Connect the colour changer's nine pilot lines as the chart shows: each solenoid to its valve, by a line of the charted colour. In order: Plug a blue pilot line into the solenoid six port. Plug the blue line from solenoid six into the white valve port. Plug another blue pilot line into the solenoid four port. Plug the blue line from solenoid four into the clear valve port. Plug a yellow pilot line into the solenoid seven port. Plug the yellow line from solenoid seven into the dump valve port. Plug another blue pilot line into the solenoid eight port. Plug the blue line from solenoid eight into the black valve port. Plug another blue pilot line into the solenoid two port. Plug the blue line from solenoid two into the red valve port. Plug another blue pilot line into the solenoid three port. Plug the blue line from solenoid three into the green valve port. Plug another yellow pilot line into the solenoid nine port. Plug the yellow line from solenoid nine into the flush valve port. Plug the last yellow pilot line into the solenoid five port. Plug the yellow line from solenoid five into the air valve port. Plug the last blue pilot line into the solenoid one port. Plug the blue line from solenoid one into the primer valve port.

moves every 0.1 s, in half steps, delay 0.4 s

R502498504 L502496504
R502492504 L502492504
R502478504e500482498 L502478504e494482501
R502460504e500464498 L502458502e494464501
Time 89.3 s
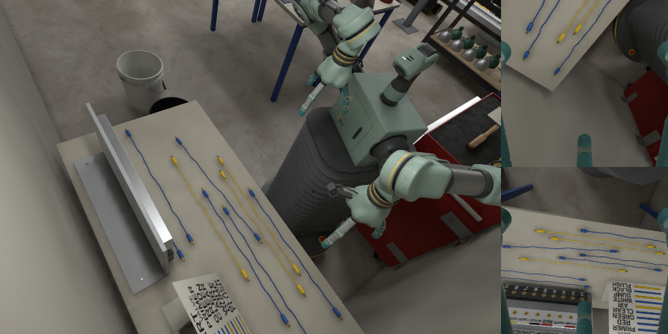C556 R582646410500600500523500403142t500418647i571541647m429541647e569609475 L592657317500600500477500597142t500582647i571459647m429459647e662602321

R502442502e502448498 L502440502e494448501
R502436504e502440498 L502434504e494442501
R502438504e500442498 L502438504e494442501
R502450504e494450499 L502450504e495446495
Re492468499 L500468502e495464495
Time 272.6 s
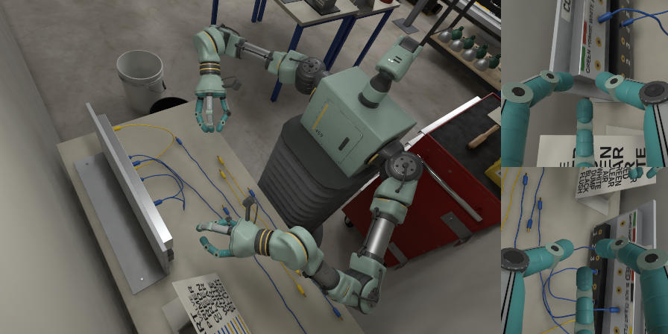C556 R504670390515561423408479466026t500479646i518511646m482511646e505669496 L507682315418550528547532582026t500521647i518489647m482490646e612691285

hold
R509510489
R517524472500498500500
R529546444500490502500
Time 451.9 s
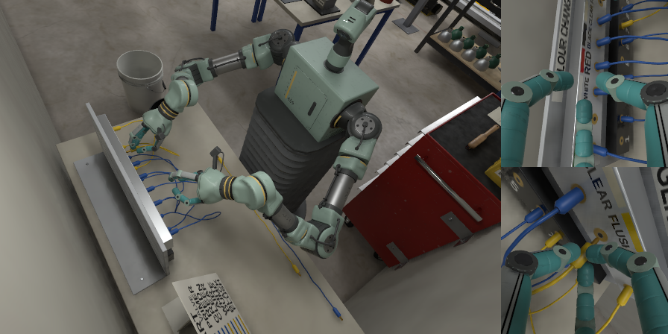C556 R446706390443571459421465550010t500487646i509505644m487509647e481698476 L485681348418550527547532583027t500522646i519490647m482489647e589693320

hold
R498496500
hold
hold
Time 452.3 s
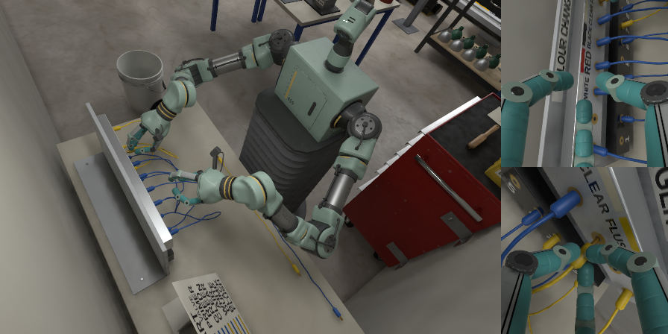C556 R445706390443571459421465550010t500487646i509505644m487509647e481698476 L485681348418550527547532583027t500522646i519490647m482489647e589693320

hold
hold
hold
hold
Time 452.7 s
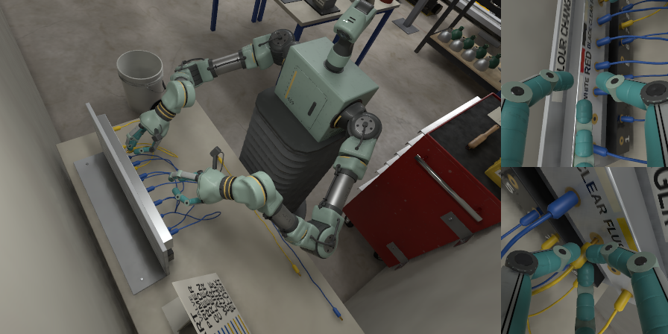C556 R445706390443571459421465550010t500487646i509505644m487509647e481698475 L485681348418550527547532583027t500522646i519490647m482489647e589693320

hold
hold
R500496500
R498498500
R496498499
R496498499
R496496499
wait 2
Rt500503499i499499500m505497498
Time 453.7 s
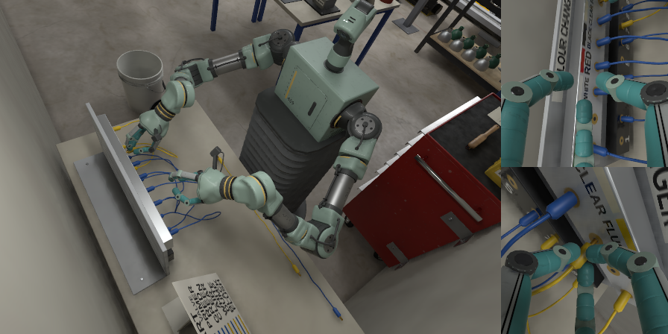C556 R444706389443571459421465550010t500486646i509505644m487509647e481697475 L485681348418550527547532583027t500522646i519490647m482489646e589693320

Rt500504498i498499499m506497497
Rt500505498i497498499m506496497
Rm507496497
R500498500t500502499i499500500m503498499
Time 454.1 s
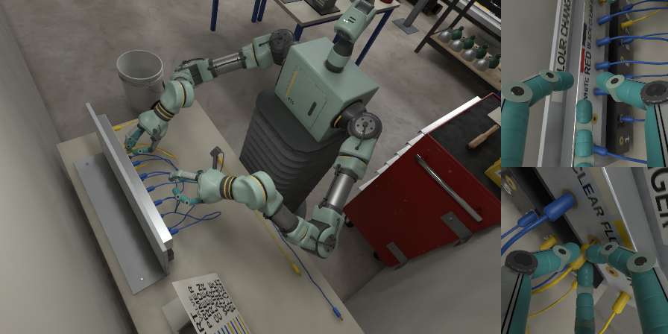C556 R444706389443571459421465550010t500486646i509505644m487508647e480697475 L485681348418550527547532583027t500522646i519490647m482489646e589693320

Rt500499500i502501500m499500500
Rt500498500i503502501m498500500
Rt500497500i504502501m497501500
Rt500496500i505503501m496502500
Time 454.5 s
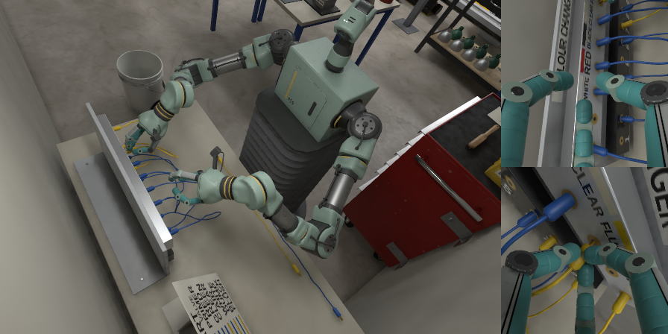C556 R444706389443571459421465550008t500487646i507504644m488509646e480697475 L485681348418550527547532583027t500522646i519490647m482489646e589693320

R502498502t500493500i508505501m494503500
Ri508505501
Ri507504502
hold
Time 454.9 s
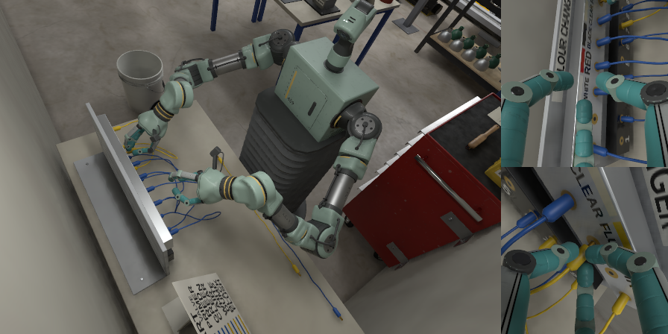C556 R444706389443571459421465550012t500485646i509505644m486509647e481697475 L485681348418550527547532583027t500522646i519490647m482489647e589693320

Rt500499501i504502502
R502498504497500504500i504502501
R509504507490500515500i505503501
R513508508483502526500
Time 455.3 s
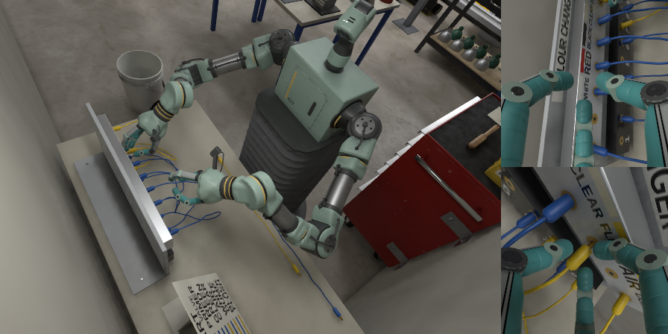C556 R444706389443571459421465550027t500478646i516510646m480512647e481697475 L485681348418550527547532583027t500522646i519490647m482489647e589693320

R517510510478502533500
R518508512476502537500i499500500
R516508512476502537500i499499500
R516508512476502537500
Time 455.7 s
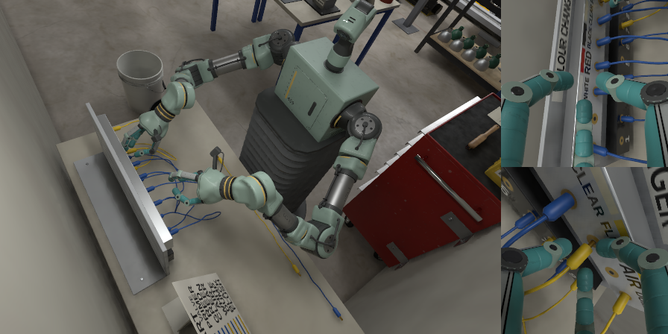C556 R444706389440567457422463551030t500477647i520511647m480512647e481698476 L485681347418550527547532583027t500522646i519490647m482489647e589693320

R517510510476502537500
R515508508482500532500
R511502507489500522500
hold
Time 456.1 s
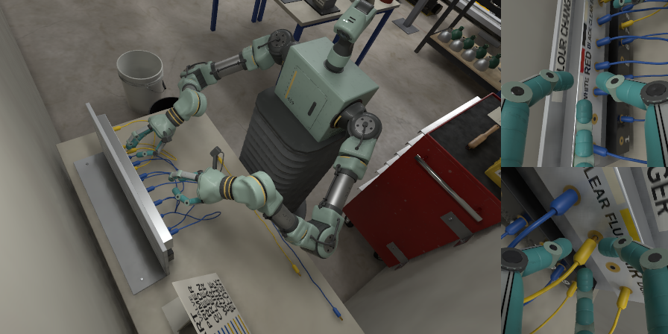C556 R446708390428549451431455557031t500477647i521512647m480512647e485707482 L485681348418550527547532583027t500522646i519490647m482489647e589693320

hold
hold
hold
R504498501t500505500i496498500m504497500
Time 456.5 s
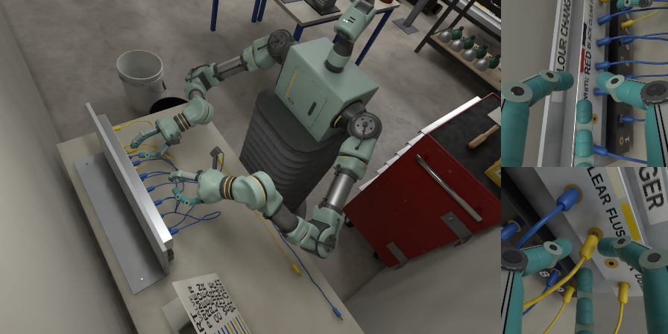C556 R448709391421532447439451562031t500477647i520512647m480512647e489714488 L485681348418550527547532583027t500522646i519490647m482489646e589693320

Rt500506500i495497500
Rt500506500m504497500
Rt500506500i495497500m505497500
R502498502t500506500i495497500m505497500
Rt500506500i495497500m505497500
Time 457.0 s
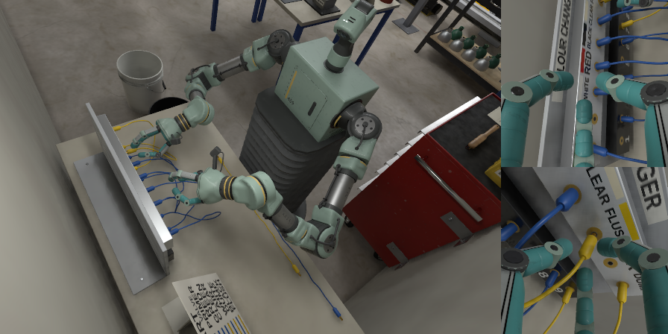C556 R448709392421531447439450562027t500479647i519511647m481511647e490714488 L485681348418550527547532583027t500522646i519490647m482489646e589693320

R502496502t500506500i495497500m505497500
R502492502t500506500i495497500m505497500
R502490500t500506500m505497500
R500488498t500502499i498499499m502499499
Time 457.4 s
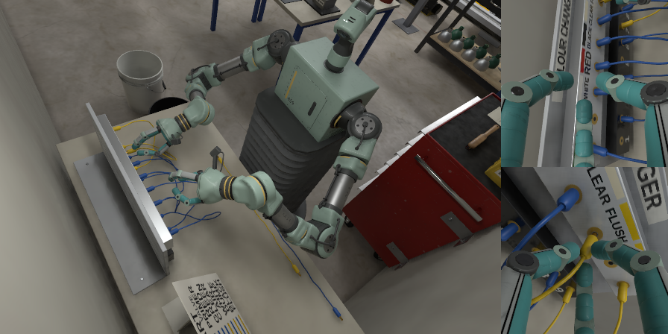C556 R448709392421531447439450562013t500487647i513508647m487508647e490714488 L485681348418550527547532583027t500522646i519490647m482489646e589693320

R498490496t500508496i490494495m509495495
R493492495t500509495i489494494m510494494e491488495
R489496493
R485496492
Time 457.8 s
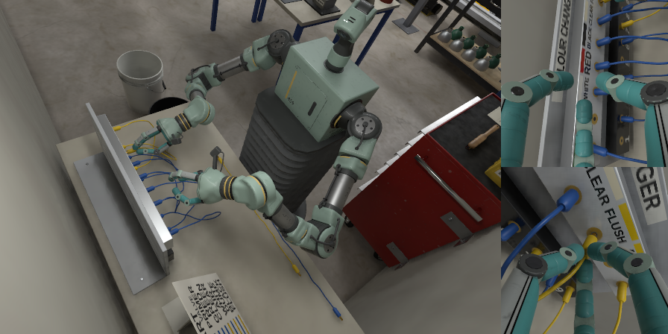C556 R448708392421531447439450562006t500491648i510506648m490506648e490714488 L485681348418550527547532583027t500522646i519490647m482489647e589693320

R485498492
R483498492
R481498490
R479498491
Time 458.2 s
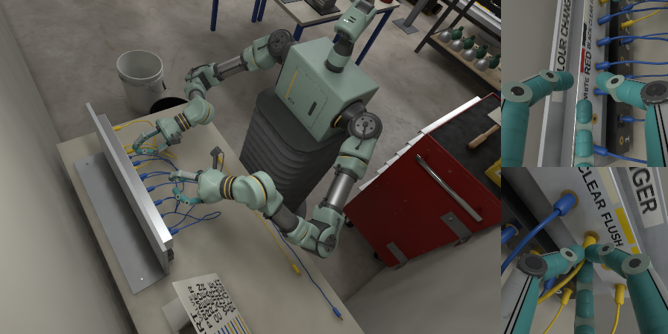C556 R447707391421531447439450562003t500492647i508504647m491506647e489713487 L485681348418550527547532583027t500522646i519490647m482489647e589693320

R483498492
hold
R492498497
R496498500
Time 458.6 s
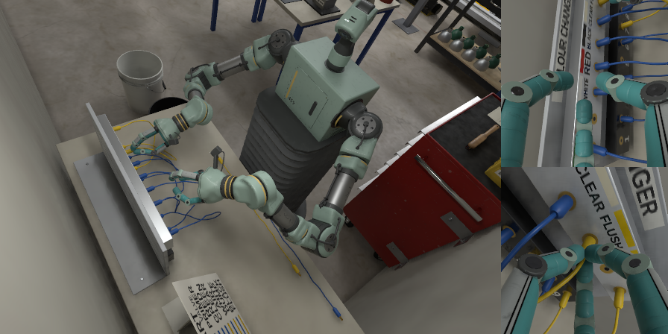C556 R446707390421531447439450562003t500492647i507504646m491506647e489712487 L486681348418550527547532583027t500522646i519490647m482489647e589693320

R500498502
R502498504
R502498504
hold
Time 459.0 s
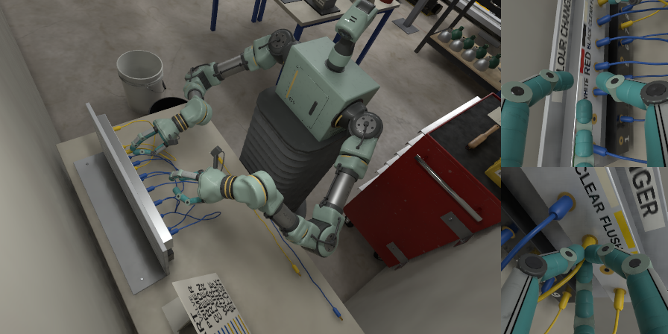C556 R446707390421532447439450562003t500492647i507504646m490505647e488712487 L486681348418550527547532583027t500522646i519490647m482489647e589693320

hold
hold
Le501492496
Le508478487
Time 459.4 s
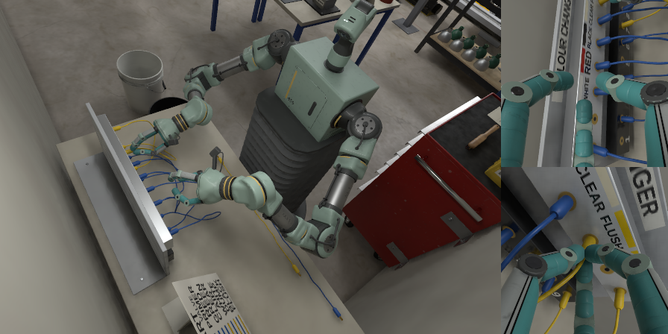C556 R446708390421531447439450562003t500492647i507504646m490505647e489713487 L485682347418550527547532583027t500522646i519490647m482489647e589693320

Le516466480
Le519456475
hold
hold
hold
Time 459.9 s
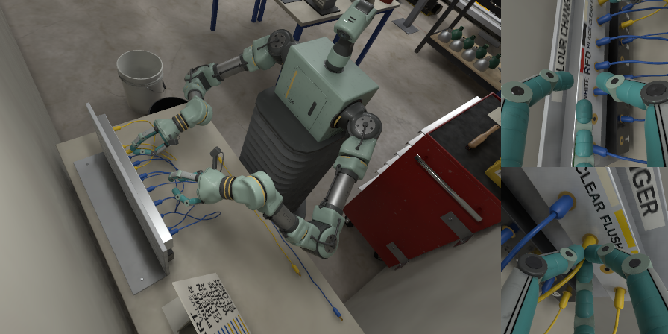C556 R446708390421531447439450562003t500492647i507504646m490505647e489713487 L485682348418550527547532583027t500522646i519490647m482489647e590692319

hold
hold
R500498502t500507497i494496497m508495496 L510504519
R502496502t500500498i500500498m502499498 L521512538
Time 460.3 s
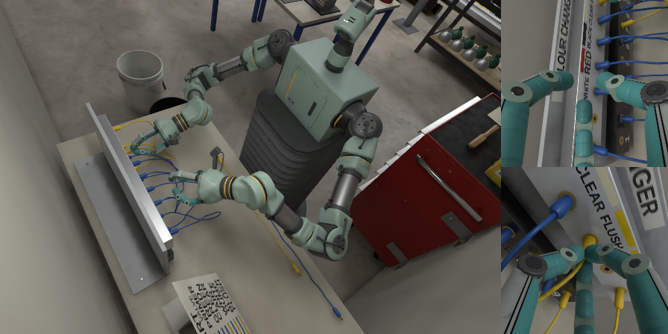C556 R446708390421531447439450562002t500492647i507504646m491505647e489713487 L485681348418550527547532583027t500522646i519490647m482489647e593686316

R516488512t500491499i508504500m495503499 L538524566498506500500
R531478524t500488499i511506500m492505499e499500512 L553530584498512498500
R548456544496498499500t500488500i511507501m491506500e499498522 L571538600496522497500
R552438558493496495500t500494501i506504501m494504501e496492531 L584542606494530497500
R539436558486492484500t500498500e491484541 L592548609491536495500
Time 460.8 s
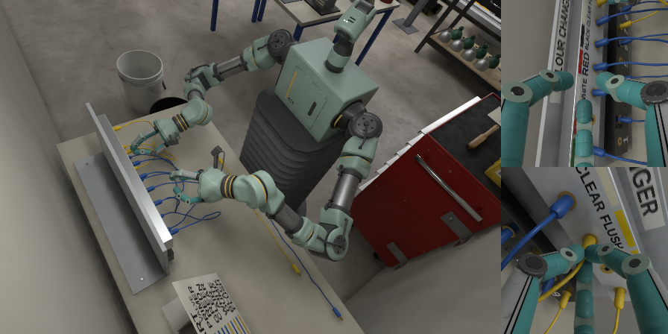C556 R446708390421531447439450562003t500491647i508504646m490505647e489713487 L486682349418550527547531583027t500522646i519490647m482489646e593687316

R522444548480488472500e484472552 L594548609491540495500
R505456540477482465500 L594548607489542495500
R494462535477478463500 L592550605489542495500
R489462538485470464500 L589556602490542497500
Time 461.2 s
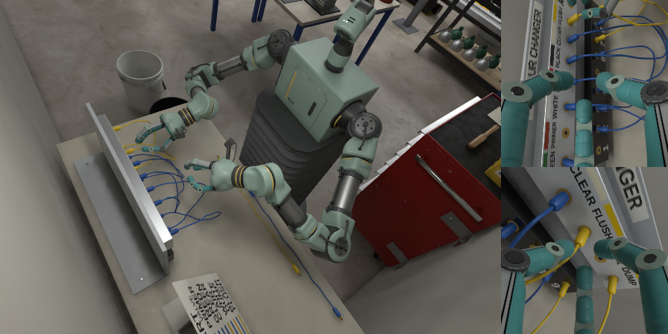C556 R452703395422531446438452562025t500479647i518510646m482510646e489713490 L496688364421551534554533577027t500522646i519490647m482489647e597691316

R485462542494464470500 L587562600490542497500
R481462543506458481500 L580578593490544497500
R479466541513454492500 L569594582490544497500
R478470535517452504500 L552614564490542499500
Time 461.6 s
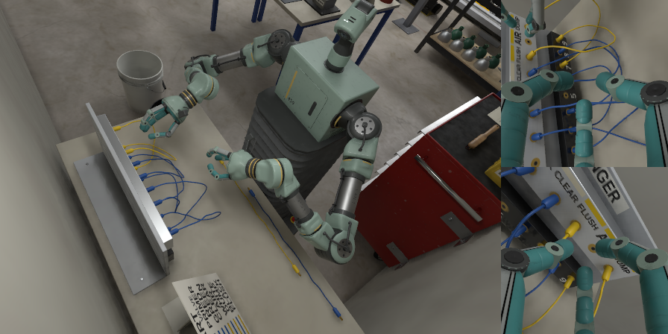C556 R454695402432537437427470561026t500479646i518511647m482511647e486708500 L511696381431555547570535562027t500522646i519490647m482489646e602694316

R477474529518454512500 L536626548492540499500
R479478525518454518500 L518630534492532499500e521572542
R481482523519456522500 L505624528494526501500
R483484522519458524500 L500604520496516500500
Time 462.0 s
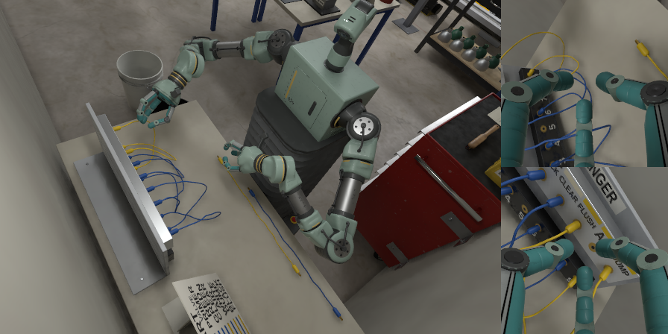C556 R452691408452545425412480544026t500479646i518511647m482511647e483695514 L524708396444559558583537542027t500522646i519490647m482489647e604700318

R485486522517462524500 L499580512
R483486522513468521500 L501548506
R482486520510474515500 L502524504
R486490516
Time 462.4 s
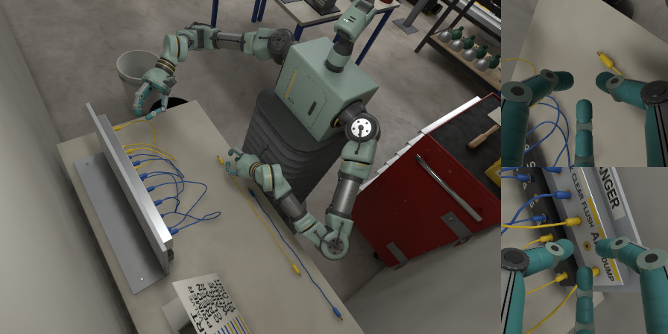C556 R448687412470551419406468515026t500479646i518511647m482511647e482685522 L528731403457562565590539522027t500522646i519490647m482489646e609714326

hold
hold
hold
hold
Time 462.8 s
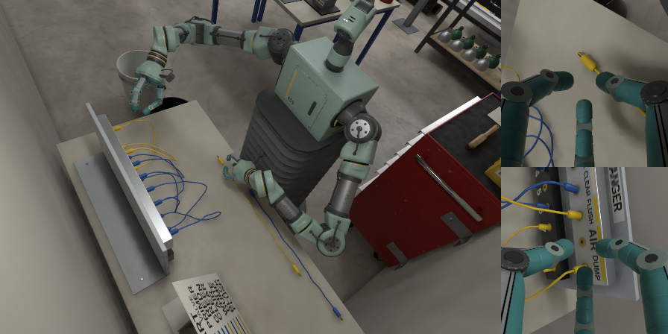C556 R445686416478554418409458496026t500479646i518511647m482511647e482682524 L528739405459563566590539520027t500522646i519490647m482489646e610717328

hold
hold
R504496500
R504496498
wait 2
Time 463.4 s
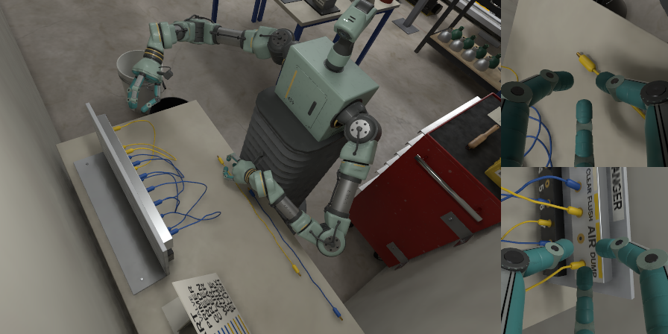C556 R444685416480554418410457494026t500479646i518511647m482511647e482682524 L528739405458563566590539520027t500522646i519490647m482489647e610717329

hold
L494502513
L483510528
L475524543
L470536550
L474546548
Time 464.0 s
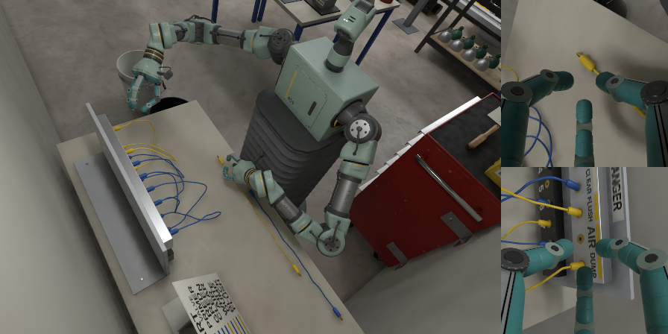C556 R444685416480554418410457494026t500479646i518511647m482511647e482682523 L528739405458563566590539520027t500522646i519490647m482489646e610717328

L479548539
L487542526
L494532515
L497518506
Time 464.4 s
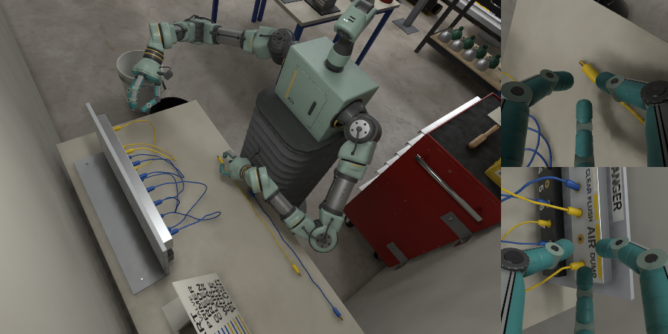C556 R444685416480554418410457494026t500479646i518511647m482511647e482682523 L524744411459563566590539520027t500522646i519490647m482489647e606720333

L500508504
Lt500501501
Lt500502502m499501500
hold
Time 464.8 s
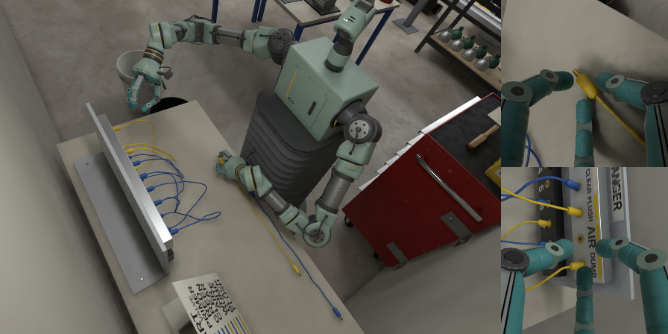C556 R444685416480554418410457494026t500479646i518511647m482511647e482682523 L521750415458563566590539520026t500521646i519490647m482489646e603725338

Lt500504502
L500506498t500498502i495502500m503503501
L500508498t500497501
L498508498t500497501m503503500
Lt500498501i495503500m504504500
L500506500t500499500i496502498m503504498
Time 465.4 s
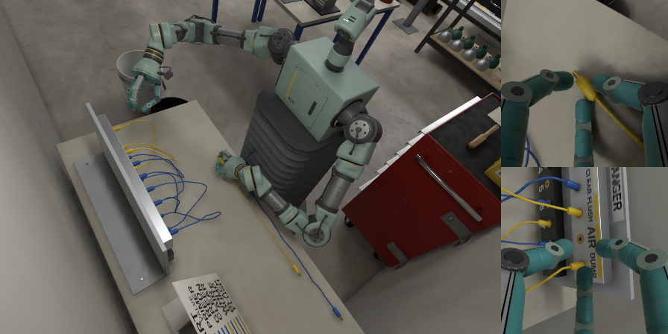C556 R445685416480554418410457494026t500479646i518511647m482511647e482682523 L521750415458562566590539520024t500518646i519490647m483489646e603726339

Lt500497498i494504496m505506496
L502498500t500498498m505506496
L502486498t500496499i495503498m507507497e496500500
L502470498m506507497
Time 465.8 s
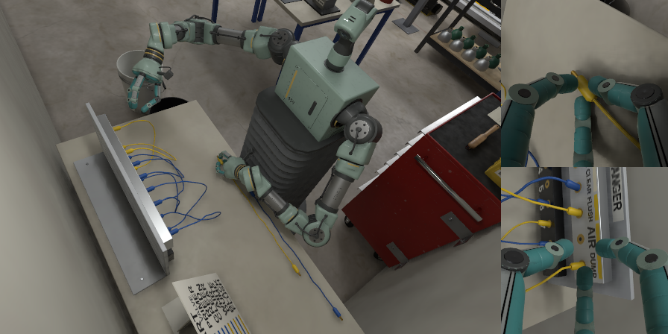C556 R445685416480554418410457494026t500479646i518511647m482511647e482682523 L520751415458562566590539520014t500513646i513492647m487490647e603726339

L504452500i499500501m505506498
L504444501t500497499i502499501m502505498
L504446501
L504458500
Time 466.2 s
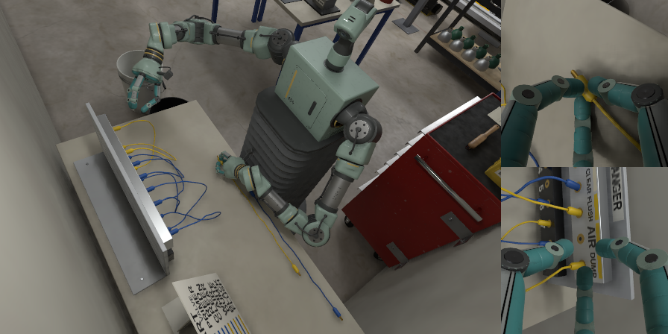C556 R444685416480554418410457494026t500479646i518511647m482511647e482682523 L520750415458563566590539520009t500513646i507496643m488491646e603726339

hold
hold
hold
hold
